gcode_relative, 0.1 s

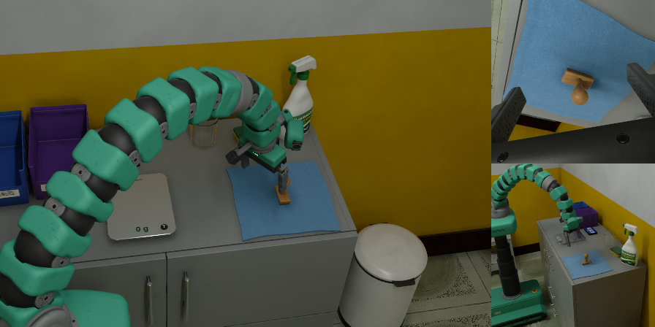R 446 -556 147, 11 -15 -98, 80 60 0, 110. Camera -770 -154 1394, 70 -20 -69, -21 -98 8

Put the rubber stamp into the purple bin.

G91 G1 X6.9 Y-10.8 Z-8.2 A0.0 B0.0 C0.0 S84.0
